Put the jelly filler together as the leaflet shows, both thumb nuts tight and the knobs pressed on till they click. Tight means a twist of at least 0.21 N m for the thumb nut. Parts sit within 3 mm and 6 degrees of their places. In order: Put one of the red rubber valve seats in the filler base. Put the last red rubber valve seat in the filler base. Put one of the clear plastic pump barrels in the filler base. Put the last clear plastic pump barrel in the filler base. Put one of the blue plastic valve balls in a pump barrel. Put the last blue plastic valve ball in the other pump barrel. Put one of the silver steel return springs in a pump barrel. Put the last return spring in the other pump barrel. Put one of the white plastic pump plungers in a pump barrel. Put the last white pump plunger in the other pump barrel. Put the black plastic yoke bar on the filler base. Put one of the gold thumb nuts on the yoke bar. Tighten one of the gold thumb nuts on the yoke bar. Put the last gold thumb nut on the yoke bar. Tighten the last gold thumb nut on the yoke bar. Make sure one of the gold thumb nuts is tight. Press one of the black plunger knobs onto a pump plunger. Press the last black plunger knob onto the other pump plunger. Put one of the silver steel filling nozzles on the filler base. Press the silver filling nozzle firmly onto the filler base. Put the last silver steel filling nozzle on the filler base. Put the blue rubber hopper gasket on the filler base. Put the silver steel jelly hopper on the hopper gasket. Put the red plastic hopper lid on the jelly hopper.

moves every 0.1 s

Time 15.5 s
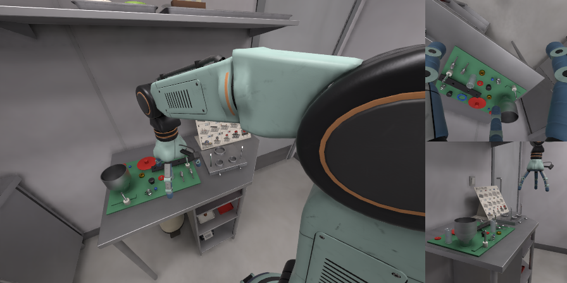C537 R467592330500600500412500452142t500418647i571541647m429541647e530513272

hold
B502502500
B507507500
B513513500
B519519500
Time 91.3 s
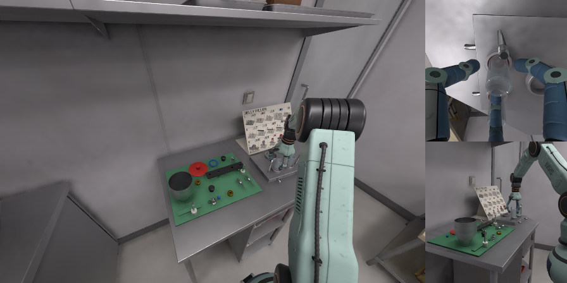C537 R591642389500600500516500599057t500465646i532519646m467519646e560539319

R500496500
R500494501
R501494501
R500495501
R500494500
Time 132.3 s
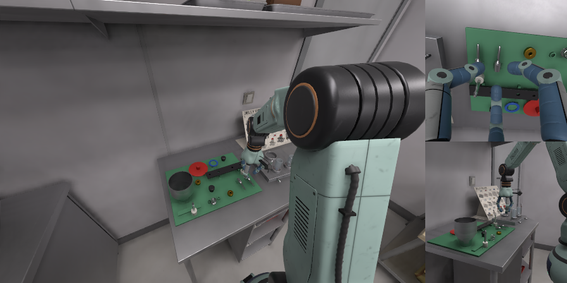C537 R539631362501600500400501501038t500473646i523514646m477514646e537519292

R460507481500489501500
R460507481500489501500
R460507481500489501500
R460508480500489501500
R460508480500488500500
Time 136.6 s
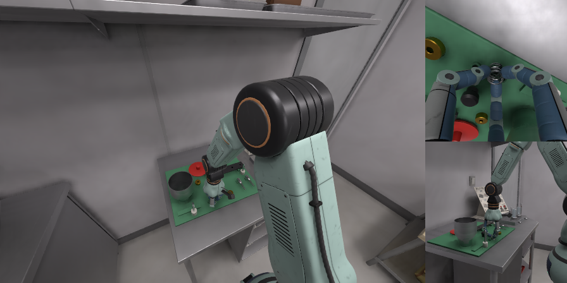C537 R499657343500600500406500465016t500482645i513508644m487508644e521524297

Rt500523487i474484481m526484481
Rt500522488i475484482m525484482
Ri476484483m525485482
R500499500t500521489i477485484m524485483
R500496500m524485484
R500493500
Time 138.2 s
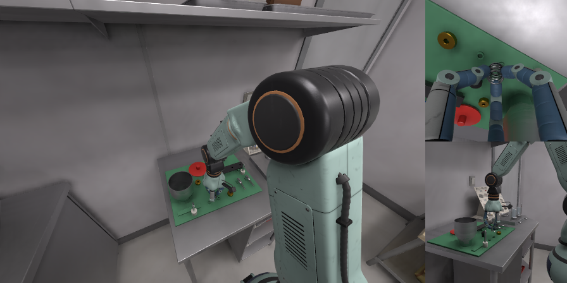C537 R499645343500600500406500465017t500482645i514508645m487508645e525519289

R516480508
R520477510
R522478511
R529482515i481486487
R536485519
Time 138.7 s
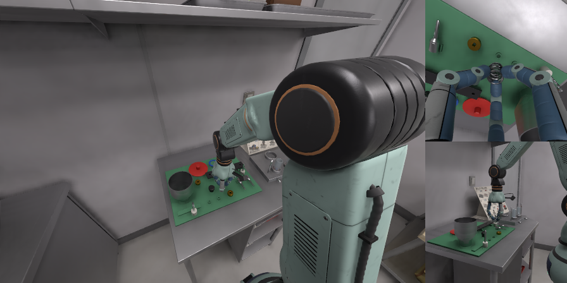C537 R511634349500600500406500465017t500482645i514508645m487508645e531517284

R541488521
R542490522
R542490522
R542490522
R543490523
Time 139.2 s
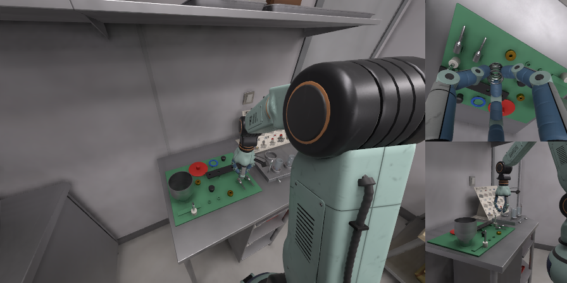C537 R534628361499600500406499465017t500482645i514508645m487508645e536518288

R542490523t500518490m519485486
R541490522
R542490522
R542491522
R541492522t500520490i481485487
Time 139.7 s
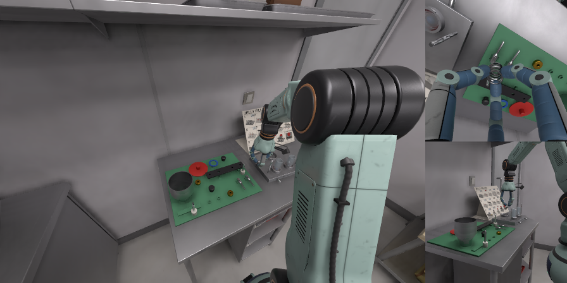C537 R557622373499600500406499465017t500482645i514508645m486507645e542521296

R537495519
R532498516
R530500515
R530501515
R529501515t500519490i482486488m519486487
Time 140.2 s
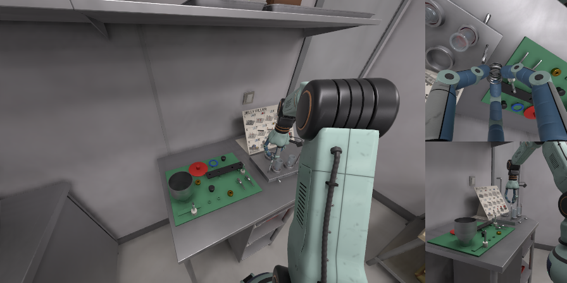C537 R575621382500600500406500465017t500481646i514508645m486507645e550526305

R528500514
R529501514
R527502514
R518506510i483486488m518486487
R508510505
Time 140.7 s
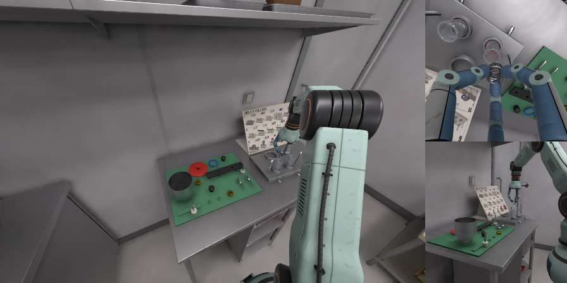C537 R589622389500600500406500465017t500481646i514507645m486507645e557533313

R504511502
R504511502
R503510501
R501509500
R499509500
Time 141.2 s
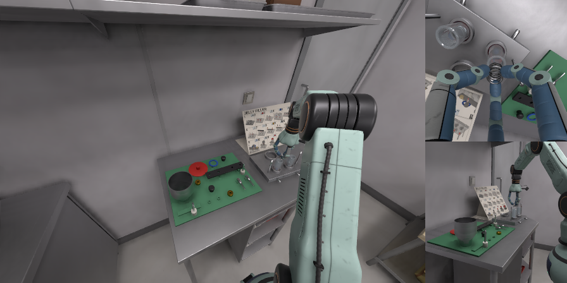C537 R591628390500600500406500465017t500481646i514507645m486507645e558535315

R499509500
R500506500
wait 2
Ri484486489m517486488
hold
R500501500
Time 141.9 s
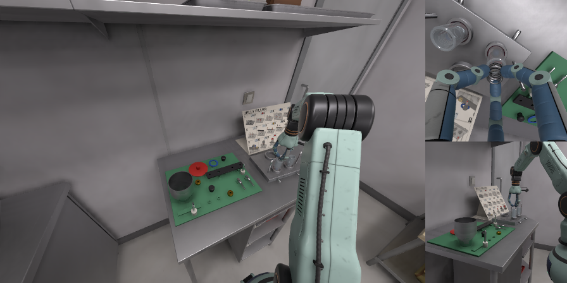C537 R591631390500600500406500465017t500481646i514507645m486507645e559536316

R500502500
R500503500
R500505500
R499506500
R499505500
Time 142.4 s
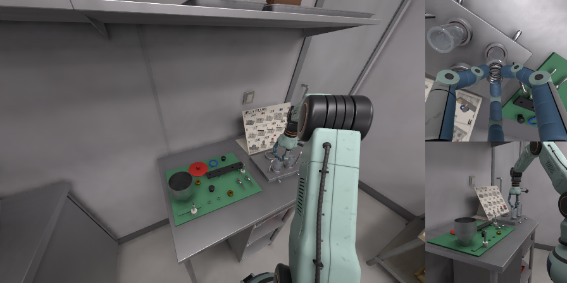C537 R591633390500600500406500465017t500481646i514507645m486507645e559536316

R500505500
R500505500
R500503500
hold
hold
Rt500515493i488490493m513489492
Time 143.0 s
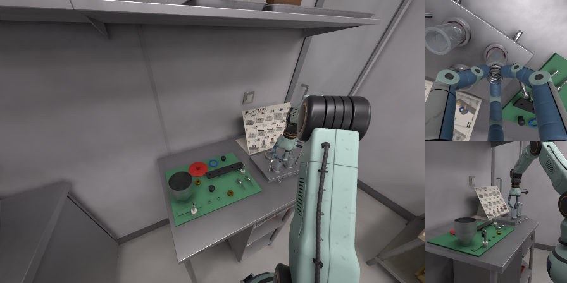C537 R591635390500600500406500465017t500481646i514507645m486507645e559537317

Rt500505498i496496498m504496498
Rt500499500i501500500m499500500
Rt500497500i503501500m497501500
Rt500495500i504502500m496502500
Rt500495500i506504500m493505500
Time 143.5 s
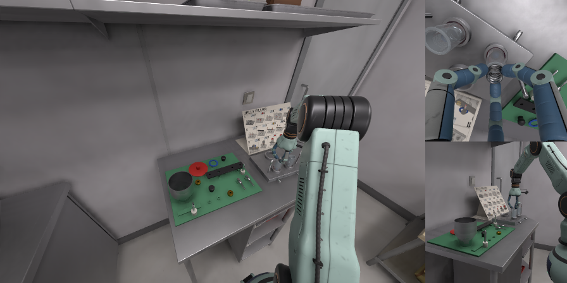C537 R591635390500600500406500465023t500478646i517509645m484508645e559537317

Ri506504501m494505501
Ri504503501
hold
hold
R500491500
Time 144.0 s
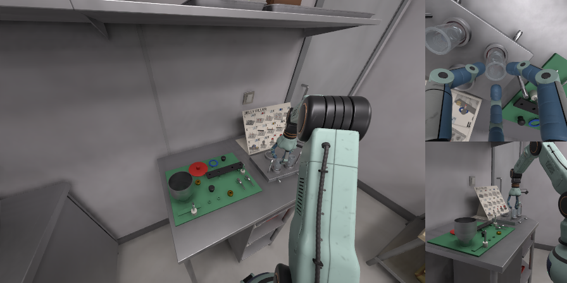C537 R591634390500600500406500465035t500474646i522512646m478513646e559537317

R500482500
R500479500
R500481500
R500488500
R500495500
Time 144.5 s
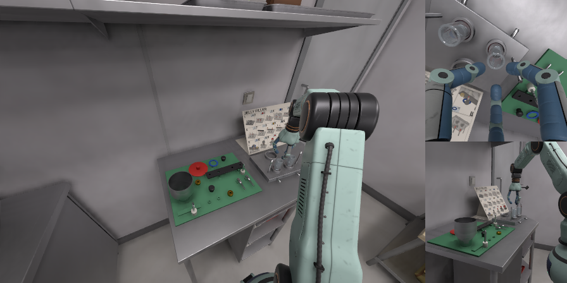C537 R591625390500600500406500465035t500474646i522512646m478513646e558534314

hold
hold
R484502499500506500500t500504500i497499500m503498500
R467503499500512500500t500507498i492495497m509495497
R459503498500513500500t500504500i497499500m503498500
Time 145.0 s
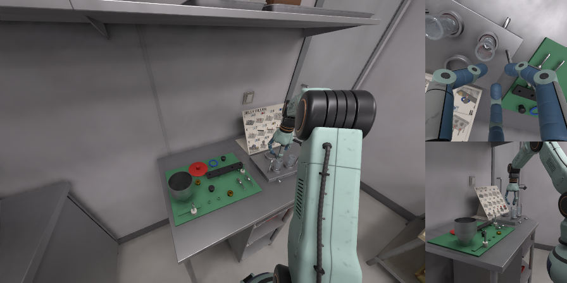C537 R582626389500600500403500476025t500479646i518510645m482510645e555533313

R459502499500513500500t500508497i490494496m510494496
R460502499500514500500t500498501i502501501m498501501
R460502499500514500500t500498501i503502501m497502501
R459502498500514501500i505503503
R459502499500514501500
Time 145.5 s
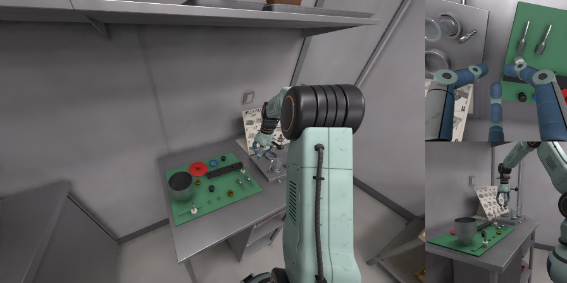C537 R559627389501600500400501502027t500478646i519511646m481511646e545530311

R459502499500514501500
R462503499500512500500m500500501
R474506499500508500500
R487509500500504501500
R494511501500502501500
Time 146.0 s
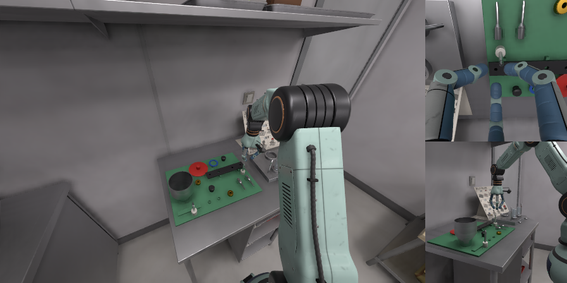C537 R545630389500600500402500518028t500478646i519511647m481511647e539529310

R495512501
R494511500500501500500
R495510500500502500500
R497506500
hold
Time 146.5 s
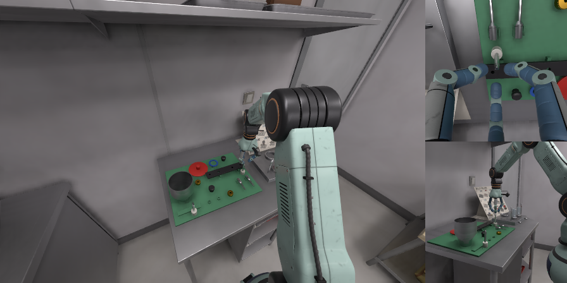C537 R542635389501600500402500520028t500478646i519511647m481511647e538531312

hold
R500506500
R500512500
R500515500
R500514500
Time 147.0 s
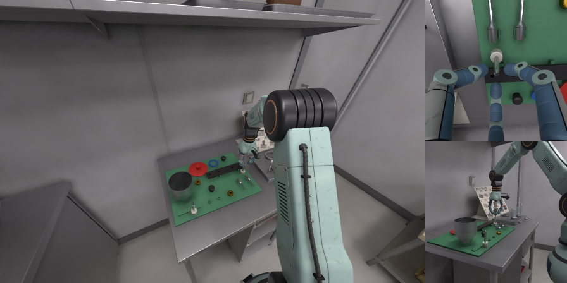C537 R542640389500600500402500520028t500478646i519511647m481511647e538532314

R500512500
R500511500
R500511499
R500510500
R500506500
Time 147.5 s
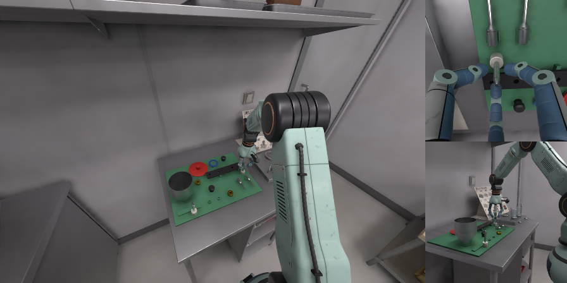C537 R542646389500600500402500520028t500478646i519511647m481511647e538535316

hold
hold
hold
Rt500505500i495497500m505497500
hold
Ri495497499
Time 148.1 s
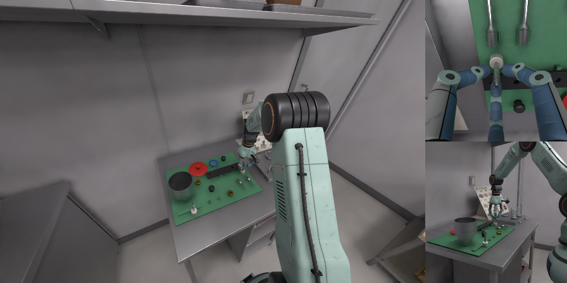C537 R542646389500600500402500520019t500482646i515509647m485509647e538535317

Rt500505500i495497499m505497499
Ri495497500m505497500
Rt500504500m505497500
Rt500505500i496498500m504498500
Rt500502499i496498498m503498498
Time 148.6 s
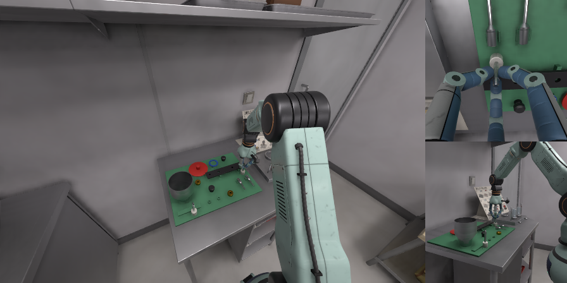C537 R542646389500600500402500520008t500488647i510506647m490506647e538535317

Rt500508495i488493492m512493492
Rt500514491i481489486m519489486
Rt500515491i480489486m520489486
Rt500518489i476487482m524487482
Rt500520487i474485479m526485479
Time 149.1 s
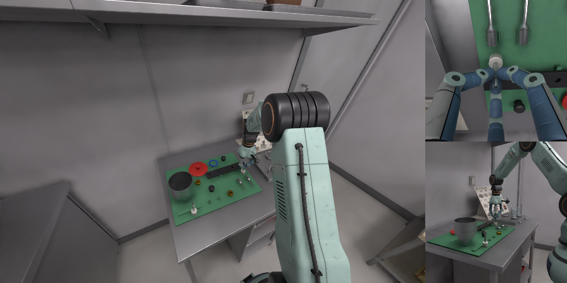C537 R542646389500600500402500520004t500490645i508505645m492504645e538535317

Rt500521487i473484478m527485478
hold
R500498500i473484477m527485477
R500494500
R500488500m527485478
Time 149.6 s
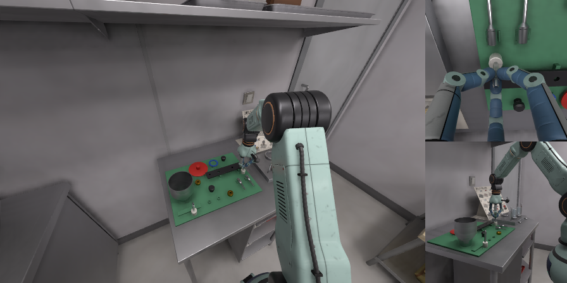C537 R542644389500600500402500520003t500490645i508505645m492504645e538534316

R500482500
R500479501
R500478500
R500477500
R500477500
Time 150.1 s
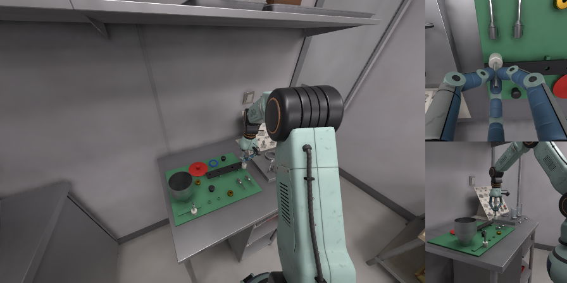C537 R542633389500600500402500520003t500490645i508505645m492504645e538531312

R500482500
R500492500
hold
hold
R506489501500501500500
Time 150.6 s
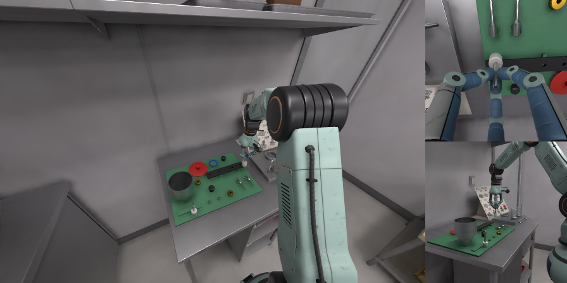C537 R543629389500600500402500520003t500490645i508505645m492504645e538529310

R512478502500503500500
R516475502500504500500
R518478503499504500500
R526483504499505500500
R534489506500507500500
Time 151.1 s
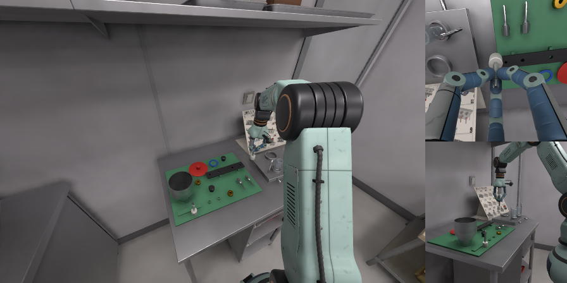C537 R554617391500600500404500528003t500490645i508505645m492504645e542528309

R539492507500508500500
R540493507500509500500
R541493506500509500500
R541493505500509500500
R542494506500509499500
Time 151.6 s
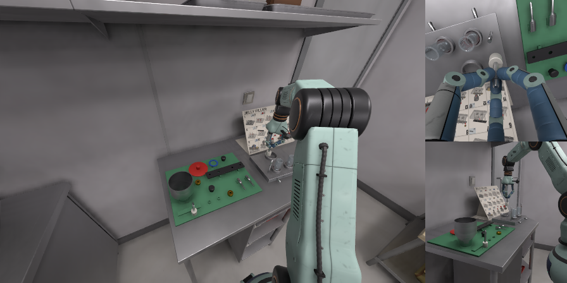C537 R576613394499600500410500544003t500490645i508505645m492504645e551531312

R540495506500508499500
R536498505500507500500
R532499504500507500500
R530501502500507499500
R529502502500507499500
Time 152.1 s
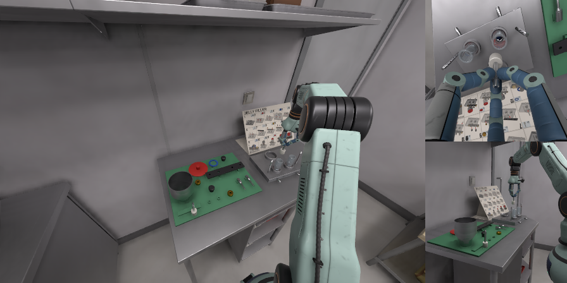C537 R595613396500600499417500556003t500490645i508505645m492504645e560537317

R530501502501507499500
R531501502501507500500
R530501502500507500500
R527502503500506500500
R520506502500504499500
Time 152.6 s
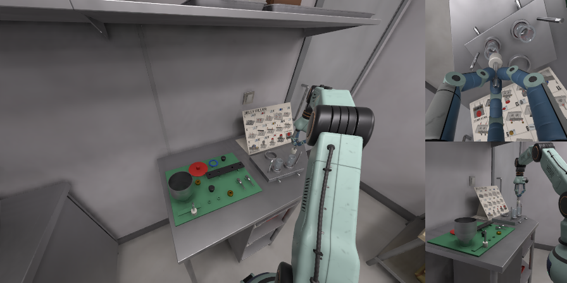C537 R610614397500600500424500565003t500490645i508505645m492504645e569544320

R511511500
R505511500
R501509500t500521486i474483477
R500508501
R500507500
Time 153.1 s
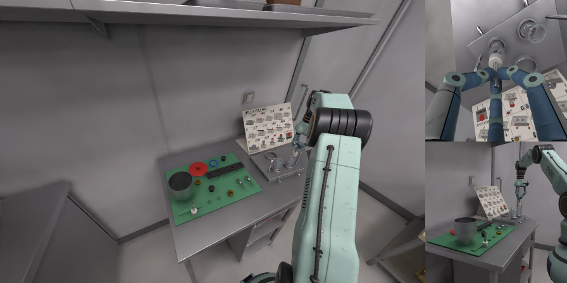C537 R612619397501600500425501566003t500490645i508504645m492504645e571546322

R500504500
hold
hold
R499501500
R498501500
R498502501
